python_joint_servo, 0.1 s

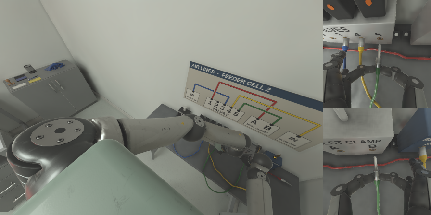R joints 10 6 -9 86 9 -69 90, 621 -250 46, 44 -10 -89, -2 -99 10, 8, tips 0 -14 129, 23 77 145, 0 11 131, -23 77 146. L joints 66 -20 -113 34 -60 -31 -126, 617 -66 44, 44 21 -87, 0 -97 -23, 7, tips 0 15 130, 23 -76 145, 0 -10 132, -23 -76 145. Torso joints 941. Base. Camera 120 45 806, 54 40 -74, 59 -81 0
right.servo_j([0.166, 0.096, -0.161, 1.495, 0.158, -1.205, 1.574])
right.gripper.move(0.008)
right.move_thumb(0.000, -0.014, 0.129)
right.move_index(0.023, 0.077, 0.145)
right.move_middle(0.000, 0.011, 0.131)
right.move_ring(-0.023, 0.077, 0.146)
left.servo_j([1.149, -0.344, -1.974, 0.600, -1.041, -0.535, -2.200])
left.gripper.move(0.007)
left.move_thumb(0.000, 0.015, 0.130)
left.move_index(0.023, -0.076, 0.145)
left.move_middle(0.000, -0.010, 0.132)
left.move_ring(-0.023, -0.076, 0.145)
torso.move(0.941)
base.move(0.000, 0.000, 0.000)

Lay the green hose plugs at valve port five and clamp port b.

right.servo_j([0.168, 0.096, -0.168, 1.493, 0.163, -1.205, 1.576])
right.gripper.move(0.000)
right.move_thumb(0.000, -0.005, 0.124)
right.move_middle(0.000, -0.003, 0.123)
right.move_ring(-0.023, 0.077, 0.145)
left.servo_j([1.152, -0.334, -1.974, 0.619, -1.043, -0.539, -2.191])
left.gripper.move(0.000)
left.move_thumb(0.000, 0.005, 0.124)
left.move_index(0.023, -0.077, 0.145)
left.move_middle(0.000, 0.006, 0.122)
